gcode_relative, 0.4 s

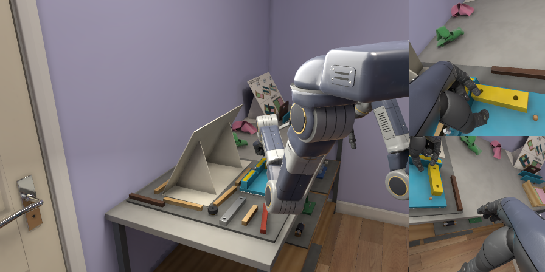R 419 -185 186, 0 0 -100, 100 0 0, 96, tips 15 -12 123, 21 106 124, 4 106 125, -13 107 122, -28 104 102. L 585 -9 84, 0 -29 -96, -98 21 -6, 15, tips 15 -25 124, 15 -68 125, 7 -44 74, -10 -40 66, -22 -39 60. Base. Camera -435 667 596, 88 -34 -32, -37 -93 -4

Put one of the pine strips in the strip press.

T1 G91 G1 X0.2 Y-0.4 Z-0.2
T2 G91 G1 X13.1 Y54.2 Z4.5 A8.5 B4.1 C26.4 S1.4
T2 M100 (thumb) 1.3 -11.6 -2.4
T2 M100 (index) 1.6 13.1 -3.4
T2 M100 (middle) 0.1 0.0 -2.5
T2 M100 (ring) 0.0 -0.2 -1.2
T2 M100 (little) 1.0 0.0 -1.4
